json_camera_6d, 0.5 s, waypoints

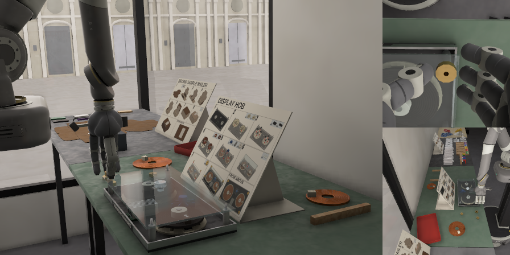R -245 121 1296, 4 98 19, -37 -16 91, 33, tips 0 -29 176, 30 26 178, 0 27 178, -30 26 178. Base. Camera 1292, -4 -98 -19
{"arm": {"position": [-0.245, 0.121, 1.296], "rotation": [-0.928, 0.102, -0.358, -0.370, -0.162, 0.915], "gripper": 0.033, "thumb": [0.000, -0.029, 0.176], "index": [0.030, 0.026, 0.178], "middle": [0.000, 0.027, 0.178], "ring": [-0.030, 0.026, 0.178]}, "base": [0.000, 0.000, 0.000]}

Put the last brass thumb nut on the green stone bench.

{"arm": {"position": [-0.244, 0.120, 1.296], "rotation": [-0.706, -0.110, 0.700, 0.708, -0.153, 0.690], "gripper": 0.032, "thumb": [0.000, -0.029, 0.176], "index": [0.030, 0.026, 0.178], "middle": [0.000, 0.027, 0.178], "ring": [-0.030, 0.026, 0.178]}, "base": [0.000, 0.000, 0.000]}
